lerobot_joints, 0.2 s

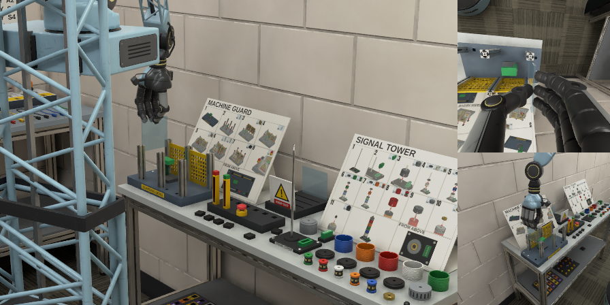R joints -21 71 2 70 7 33 -55, 822 342 241, 5 14 -99, 34 93 15, 0, tips 0 -13 175, 30 9 178, 0 9 177, -30 8 178. Torso joints 850. Camera -1179 -1018 802, 85 45 -28, 47 -88 0
{"j1.pos": -20.7, "j2.pos": 71.4, "j3.pos": 2.4, "j4.pos": 70.2, "j5.pos": 7.4, "j6.pos": 33.1, "j7.pos": -54.7, "grip.pos": 0, "thumb_x.pos": 0.0, "thumb_y.pos": -12.6, "thumb_z.pos": 175.3, "index_x.pos": 30.3, "index_y.pos": 8.7, "index_z.pos": 177.6, "middle_x.pos": 0.0, "middle_y.pos": 8.6, "middle_z.pos": 177.4, "ring_x.pos": -30.3, "ring_y.pos": 8.3, "ring_z.pos": 178.2, "t1.pos": 850.2}

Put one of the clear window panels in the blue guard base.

{"j1.pos": -20.6, "j2.pos": 74.1, "j3.pos": 2.6, "j4.pos": 68.3, "j5.pos": 7.2, "j6.pos": 32.2, "j7.pos": -54.7, "grip.pos": 0, "thumb_x.pos": 0.0, "thumb_y.pos": 10.5, "thumb_z.pos": 162.7, "index_x.pos": 30.3, "index_y.pos": -4.0, "index_z.pos": 171.8, "middle_x.pos": 0.0, "middle_y.pos": -3.3, "middle_z.pos": 171.7, "ring_x.pos": -30.3, "ring_y.pos": -5.2, "ring_z.pos": 172.0, "t1.pos": 850.1}
